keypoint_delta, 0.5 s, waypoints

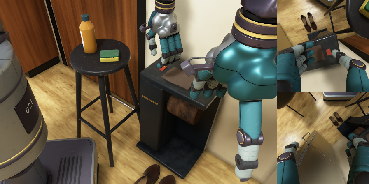R 199 436 355, 0 100 0, -9 0 100, 202, tips 0 -119 232, 37 116 235, 0 116 235, -37 116 235. L 102 653 958, -2 100 -1, -54 0 84, 72, tips 0 52 232, 37 -49 235, 0 -49 234, -37 -49 234. Camera 781, -1 68 73, 100 1 0

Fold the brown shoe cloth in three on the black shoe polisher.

R500500500t500500500i500500500m500500500r500500500 L583537485484500490525500513t500501500i500500500m500501500r500500500
